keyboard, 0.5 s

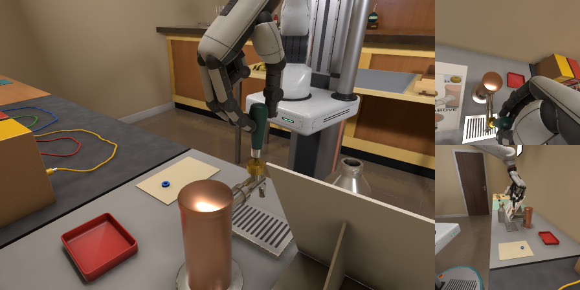R 59 154 420, 29 95 11, -91 31 -26, 21, tips 21 42 176, 34 85 178, 8 82 177, -14 58 81, -31 59 73. Base. Camera 415, -1 45 89, 100 2 0

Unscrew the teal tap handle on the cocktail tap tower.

> d1 f1 s2 q46 x15 ring 0 3 -2 little -1 1 -1
